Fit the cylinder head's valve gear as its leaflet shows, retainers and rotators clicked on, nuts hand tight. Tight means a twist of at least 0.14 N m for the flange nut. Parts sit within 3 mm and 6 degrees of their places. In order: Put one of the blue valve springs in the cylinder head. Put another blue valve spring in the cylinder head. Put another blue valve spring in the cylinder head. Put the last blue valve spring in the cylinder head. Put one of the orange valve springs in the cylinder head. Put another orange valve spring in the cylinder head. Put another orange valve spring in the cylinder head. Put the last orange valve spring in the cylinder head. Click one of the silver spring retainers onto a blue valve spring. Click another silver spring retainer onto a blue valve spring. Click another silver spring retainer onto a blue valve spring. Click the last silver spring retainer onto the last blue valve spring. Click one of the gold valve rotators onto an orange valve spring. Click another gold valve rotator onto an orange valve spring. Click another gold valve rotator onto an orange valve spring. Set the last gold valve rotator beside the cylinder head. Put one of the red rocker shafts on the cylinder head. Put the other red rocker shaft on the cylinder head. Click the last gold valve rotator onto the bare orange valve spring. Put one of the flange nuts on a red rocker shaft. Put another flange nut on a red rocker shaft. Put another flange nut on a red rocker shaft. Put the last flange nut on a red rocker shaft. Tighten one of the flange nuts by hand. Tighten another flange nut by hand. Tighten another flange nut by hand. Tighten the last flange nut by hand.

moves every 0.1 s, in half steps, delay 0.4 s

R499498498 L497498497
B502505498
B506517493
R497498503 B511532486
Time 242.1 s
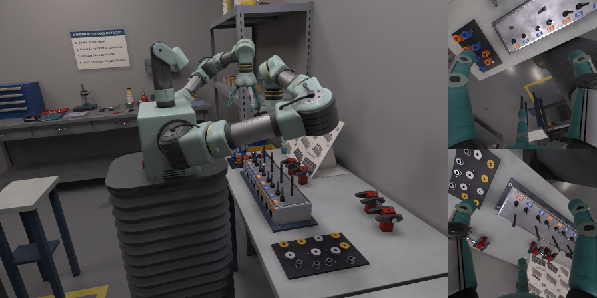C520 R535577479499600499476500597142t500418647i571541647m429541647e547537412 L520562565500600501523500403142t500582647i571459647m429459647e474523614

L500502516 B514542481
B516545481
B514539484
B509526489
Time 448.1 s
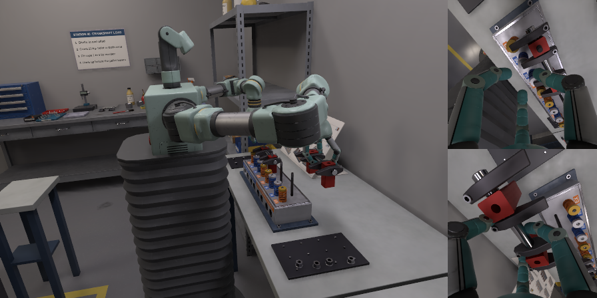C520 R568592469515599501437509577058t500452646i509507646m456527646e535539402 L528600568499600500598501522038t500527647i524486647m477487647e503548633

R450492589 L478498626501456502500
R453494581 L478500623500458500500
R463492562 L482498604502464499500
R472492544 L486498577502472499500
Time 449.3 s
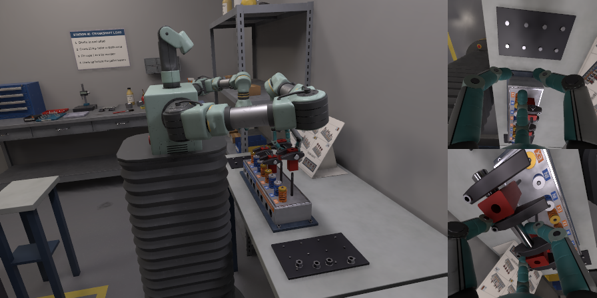C520 R551592500514599501437508577058t500452646i509507646m456528646e548539429 L521599613499600500572500570038t500527647i524486647m477487647e463548653

R498492494 L498496494
hold
hold
hold
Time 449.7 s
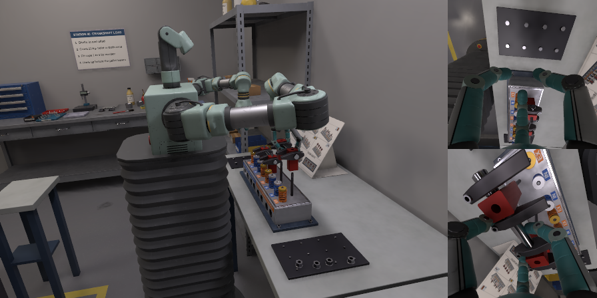C520 R551592500514599501437508577058t500452646i509507646m456528646e548539429 L520599613499600500572501570038t500527647i524486647m477487647e463548653

L497498497
R496492498
R496494495501498502500
R496496493500498506500
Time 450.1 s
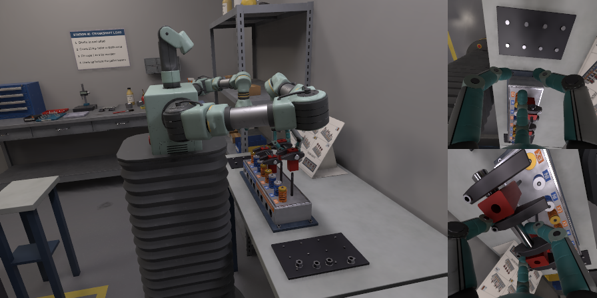C520 R551592500514599501437508577058t500452646i509507646m456528646e548539429 L520599613499600500572501570038t500527647i524486647m477487647e463548653

hold
R498496494498500504500
R497498497
R496502498
R496504498
R496506498
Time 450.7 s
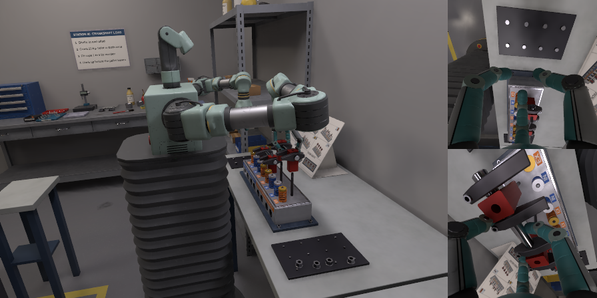C520 R551592499511599500436507577058t500452646i509507646m456528646e548540428 L520600613499600500572501570038t500527647i524486647m477487647e463548653

R497506497
R497506497
R497506497
R497504497
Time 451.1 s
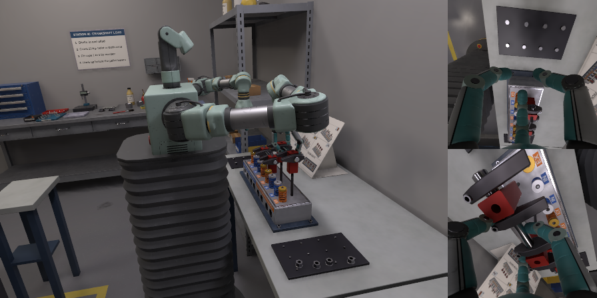C520 R551594499511599500436507577058t500452646i509507646m456528646e548541429 L520600613499600500572501570038t500527647i524486647m477487647e463548653

R497502497
R497498497
hold
hold
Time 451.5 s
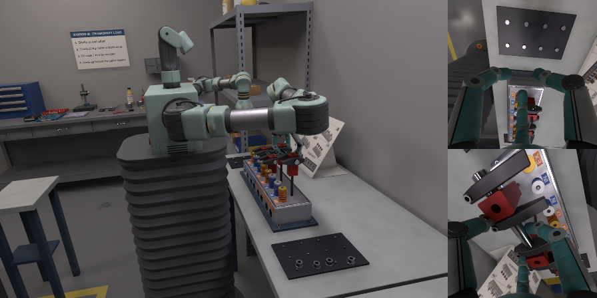C520 R551597499511599500436507577058t500452646i509507646m456528646e548543429 L520600613499600500572501570038t500527647i524486647m477487647e463548653

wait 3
R497492497t501526494m535476488
hold
hold
R499508496
R499524496
R497540497
R497548497
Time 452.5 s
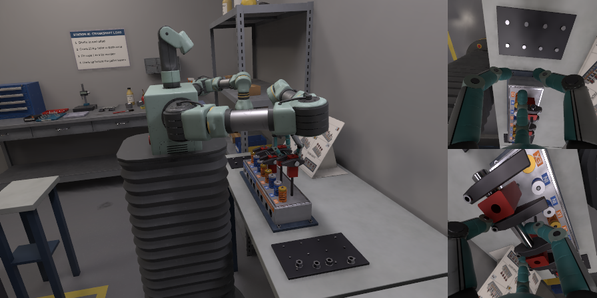C520 R551598499511599500436507577058t500452646i509507646m456528646e548543428 L520600613499600500572501570038t500527647i524486647m477487647e463548653

R497552497
R497554497
R497550497
R497546497
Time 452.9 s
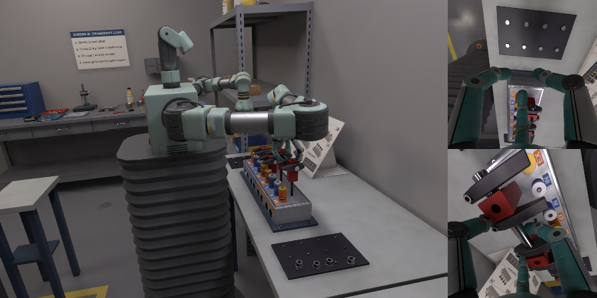C520 R551605499511599500436507577058t500452646i509507646m456528646e549548428 L520600613499600500572501570038t500527647i524486647m477487647e463548653

R497532497
R497526497t501520497i475487482m527481493
R499514498t500507499i491495495m509493499
Rt500499500i501500500m499500500
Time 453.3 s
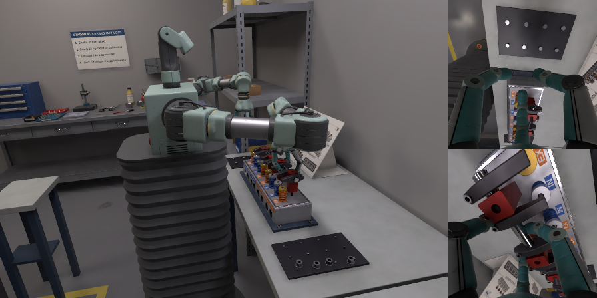C520 R551615499511599500436507577058t500452646i509507646m456528646e548555428 L520600613499600500572501570038t500527647i524486647m477487647e463548653

Rt500498500i502501500m498501500
Rt500497500i502502499m498501500
R497502497t500497500i503502499m497502500
Rt500488500i517509500m489505500
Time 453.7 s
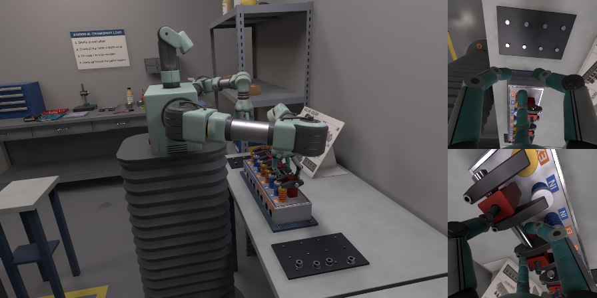C520 R551619499512599500436507577060t500451646i510507647m455529646e548558428 L520599613499600500572500570038t500527647i524486647m477487647e463548653

Rt500485501i528515501m486506501
Rt500491500i532517500m491503500
Rt500500501i525514500m499499500
Rt500505500i515508499m504497500
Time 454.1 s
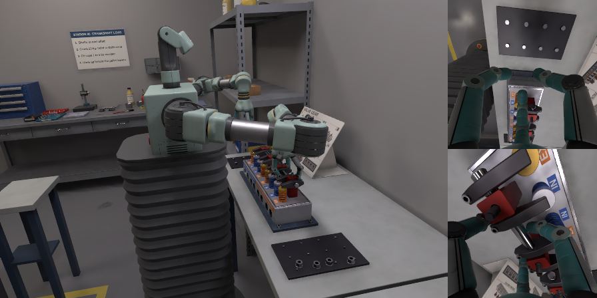C520 R551620499511599500436507577072t500445646i516511646m450531646e548558428 L521600613499600500572501570038t500527647i524486647m477487647e463548653

R499482498t500506500m505496500e503482503
R499462498m506496500
R499428496i501500500
R495404488
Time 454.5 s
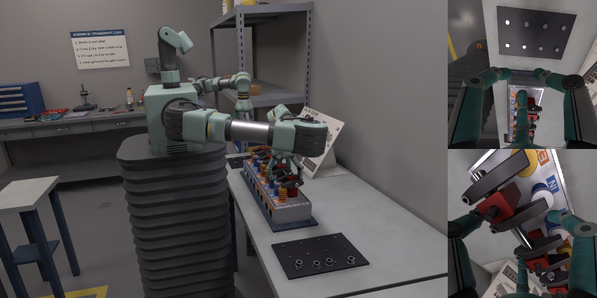C520 R551619499511599500436507577106t500438647i548528647m443533647e548558428 L520599613499600500572501570038t500527647i524486647m477487647e463548653

R492410457501504502500
R487442419500510503500i499500500m502499500
R486476387501514504500t500501500i496498500m504498500
R487496375501516504500t500500501i498499500m502499500
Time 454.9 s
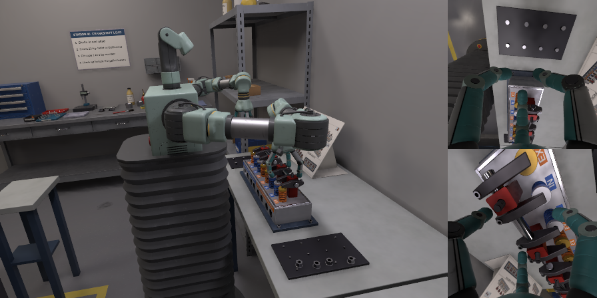C520 R551609499511599500436507577101t500442647i550529646m449529647e548550428 L520600613499600500572501570038t500527647i524486647m477487647e463549653

R488512374501516504500t500504500i496498500m504498500
R486526378500518506500t500507500i495497500m505497500
R486538384500518506500t500511499i491495500m509495500
R486546387500516506500t500509500i494496500m506496500
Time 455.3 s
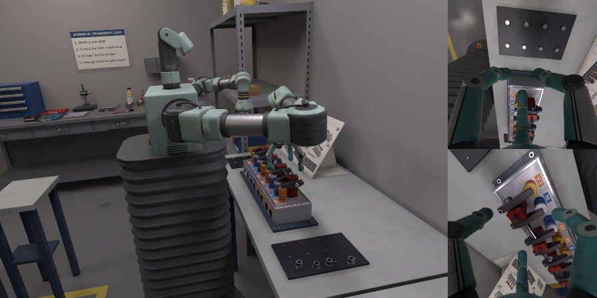C520 R549602482510600500442505581097t500443647i548528646m452528646e541546411 L520599613499600500572501570038t500527647i524486647m477487647e463549653

R485552389500516503500t500510500i490494500m510494500
R485558392500516503500t500511500i490494500m510494500
R485562395500516503500t500512500i490494500m510494500
R485564395500516506500t500512500i490494500m510494500
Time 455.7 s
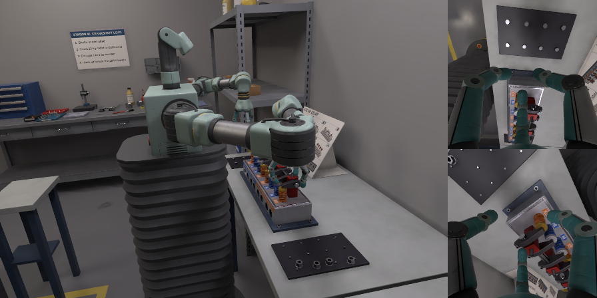C520 R547608461506600500451503587079t500453646i541524646m459524646e526550392 L520599613499600500572501570038t500527647i524486647m477487647e463549653

R485566398498516504500t500512500i490494500m510494500
R486568399500518503500t500507500i490494500m510494500
R487570404500516503500t500507498i491495497m509495497
R490570407501516504500t500502500i499499500m502499500
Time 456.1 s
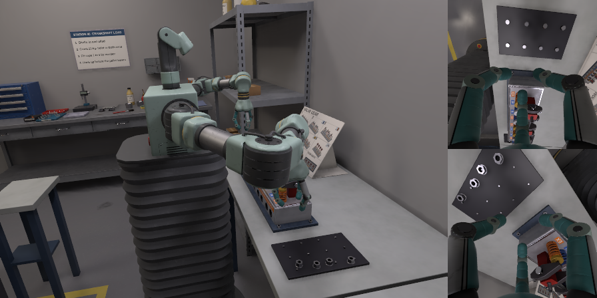C520 R545619442504600499459502591052t500467647i530517647m470517647e510555379 L520599613499600500572501570038t500527647i524486647m477487647e463549653

R493562423500512503500t500504499i495497498m505497498
R495548441500510503500t500511496i486492494m514492494
R496526467500506500500t500500501i500500501m500500501
R497510484t500505498i495497498m505497498
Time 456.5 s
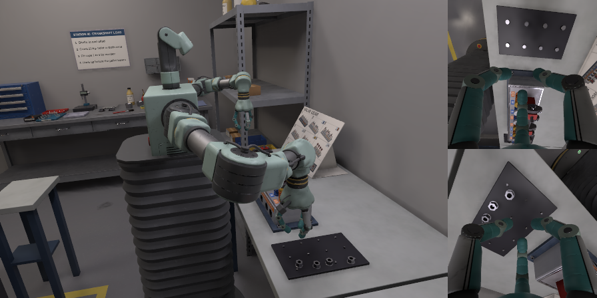C520 R543632424501600499469501595031t500476646i520511645m480511645e497556373 L520599613499600500572501570038t500527647i524486647m477487647e463549653

Rt500495503i508505504m493504504
hold
hold
Ri502501501
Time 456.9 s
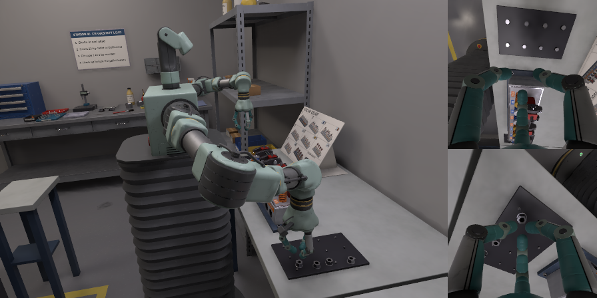C520 R543639416500600500473500596020t500481645i515508644m485508644e493557371 L520599612499600500572501570038t500527647i524486647m477487647e463549653

Rt500499500m499501500
R498496501
R498496504
hold
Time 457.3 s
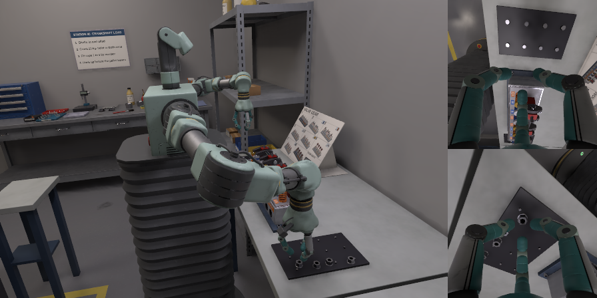C520 R543639416500600500473500596030t500477647i520511647m481511647e493557371 L520599613499600500572501570038t500527647i524486647m477487647e463549653

R500498503
hold
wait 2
R497514500t500501500i499500500
R497532500e516506507
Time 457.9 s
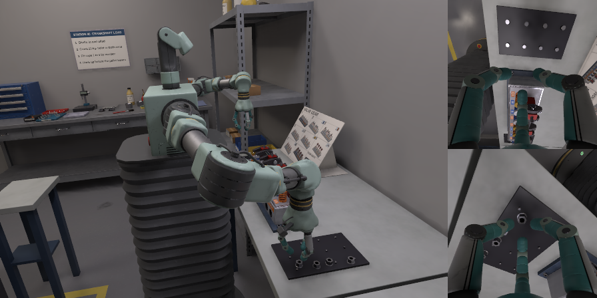C520 R543639416500600500473500596030t500477647i520511647m480511647e493557371 L520599613499600500572501570038t500527647i524486647m477487647e463549653

R497546500
R499544498500502500500t500505500i496498500m503498500
R497532500t500511500i491494500m510494500
R497516500t500505498i494496498m506497498
Rt500503500i498498500m502499500
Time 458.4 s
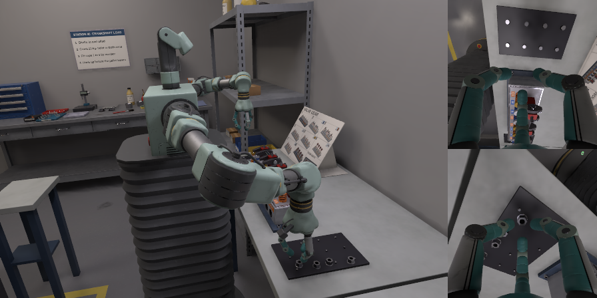C520 R543643416500600500473500596029t500478647i519511647m480511647e495557372 L520599613499600500572501570038t500527647i524486647m477487647e463548653

Rt500503499i496498499m503498499
Rt500510497i489494495m511493495
Rt500515493i481490489m519489489
Rt500516491i480488486m520488487
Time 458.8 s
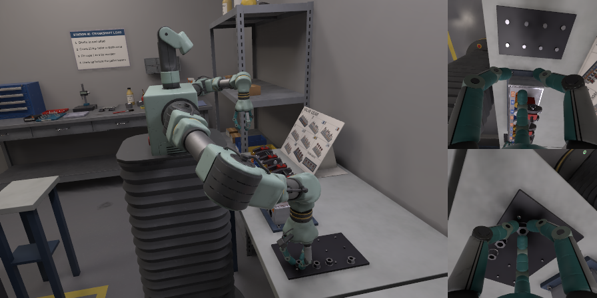C520 R543648416499600500474500597015t500485646i514508646m486508646e496559372 L520599613499600500572501570038t500527647i524486647m477487647e463549653

Rm520489487
R499496498i481489488
R499494498
R499490498
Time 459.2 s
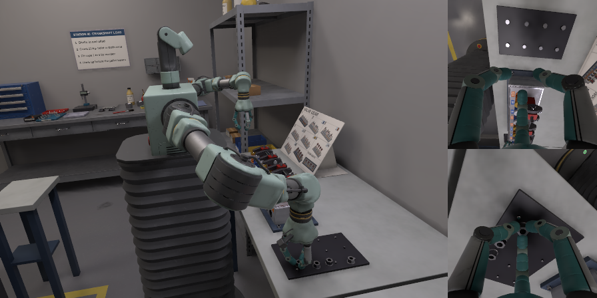C520 R543648416500600500474500597012t500487646i512507646m487507646e496559372 L520599613499600500572501570038t500527647i524486647m477487647e463548653

R498486501
R500468500500496500500
R500446503500494500500
R505418519500490500500
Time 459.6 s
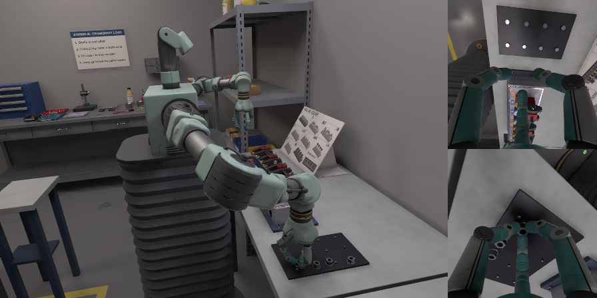C520 R543648416500600500474500597011t500488646i512507646m488507646e496559372 L520599613499600500572501570038t500527647i524486647m477487647e463548653

R510404543500488500500
R519406575500486500500
R524418597500484500500
R528430607498484501500e593494545
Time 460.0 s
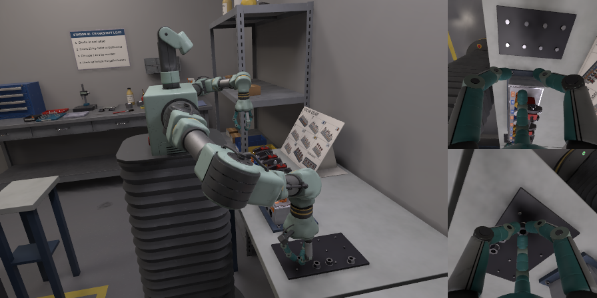C520 R543642416500600500472500596011t500488646i512507646m488507646e495556372 L520599613499600500572501570038t500527647i524486647m477487647e463548653

R529434609498484501500e600490557
R528434607500486500500e598480561
R526434609500486500500e595478566
R525434610500486500500
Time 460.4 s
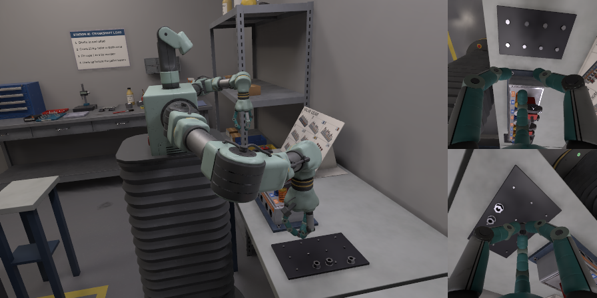C520 R547626430500600500463500593011t500488646i512507646m488507646e505555376 L520599613499600500572500570038t500527647i524486647m477487647e463548653

R523430611500484500500
R518438615500484500500
R510450617500484500500
R501466622502484499500
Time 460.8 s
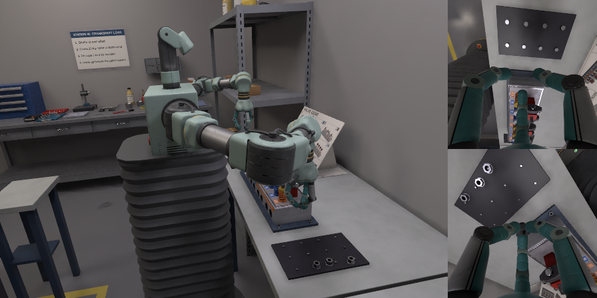C520 R552615449500600499455501589011t500488646i512507646m488508646e522552388 L520600613499600500572501570038t500527647i524486647m477487647e463549653

R491480626502486499500
R483492626501486502500
R479496627501486502500
R478498626500484500500
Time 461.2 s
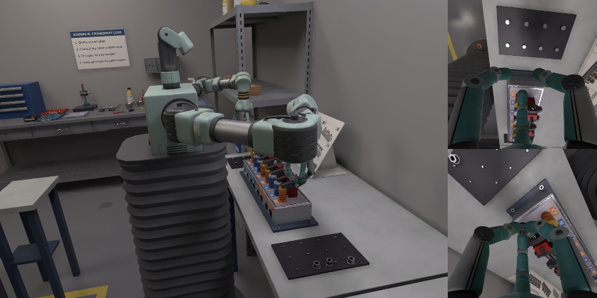C520 R555604470500600498446501584011t500488646i512507646m488508646e537547405 L520599613499600500572501570038t500527647i524486647m477487647e463549653

R478496626502484499500
R479496627502484499500
R480494629503486500500
R480496629502486499500
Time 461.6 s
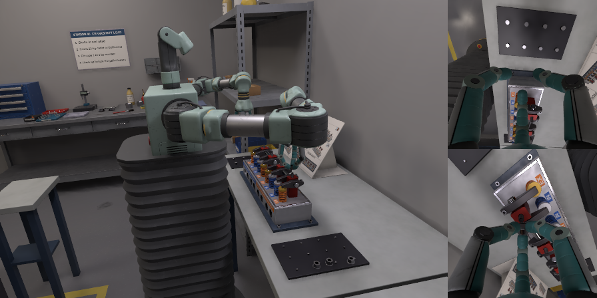C520 R553603493499600499439501579011t500488646i512507646m488508646e548547426 L520600613499600500572501570038t500527647i524486647m477487647e463549653

R478496626502486499500
R476496624502484499500
R474496624502484499500
R476498624502486499500
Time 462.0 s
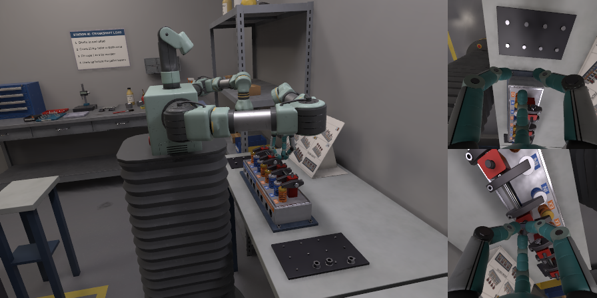C520 R549603517500600499432501573011t500488646i512507646m488508646e553547450 L520600613499600500572501570038t500527647i524486647m477487647e463549653

R478500626502486499500
R478502626500486500500
R477502621502486499500
R480506595502488499500
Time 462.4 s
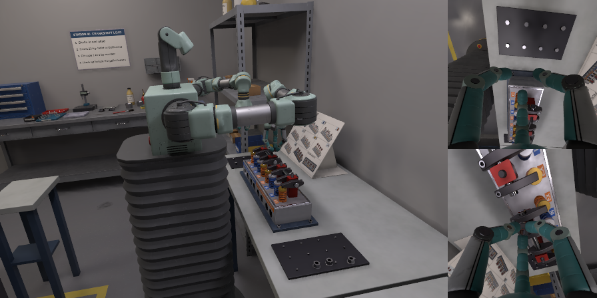C520 R545603540500600499425501566011t500488646i512507646m488508646e552546473 L520600613499600500572501570038t500527647i524486647m477487647e463549653

R486510564
R492510531503496500500
hold
hold
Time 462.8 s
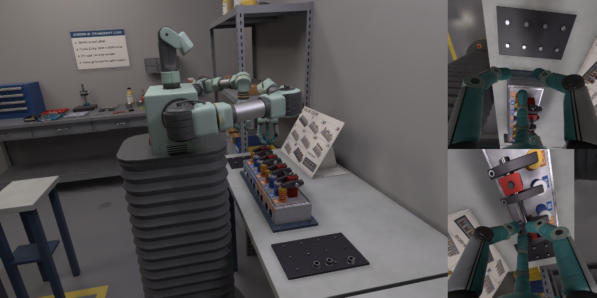C520 R541603563500600498420501559011t500488646i512507646m488508646e545545495 L520600613499600500572501570038t500527647i524486647m477487647e463548653

hold
hold
hold
hold
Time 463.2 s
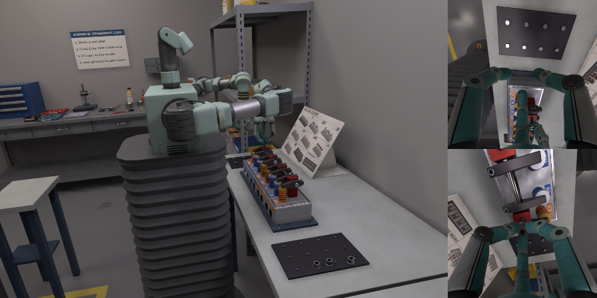C520 R540605569500600499418500557011t500488646i512507646m488508646e543546498 L520599613499600500572501570038t500527647i524486647m477487647e464548653

hold
R498496494
hold
hold
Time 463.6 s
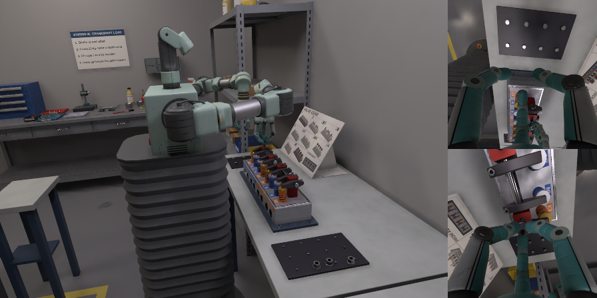C520 R540605569500600499418500557011t500488646i512507646m488508646e543546498 L520600613499600500572501570038t500527647i524486647m477487647e463548653

hold
R497498497
Rt500514493m520488487
hold
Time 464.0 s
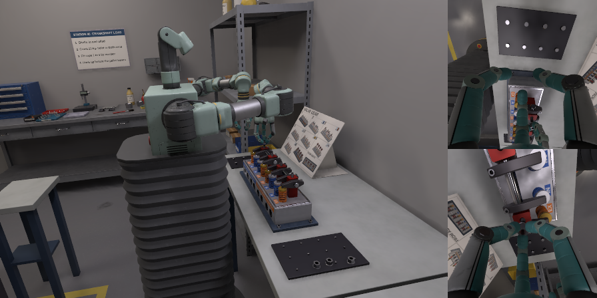C520 R540605569500600499418500557011t500488646i512507646m488508646e543546498 L520600613499600500572501570038t500527647i524486647m477487647e463548653

R498498494
R499500493
R498502494
R499504496
R497506497
R497508497
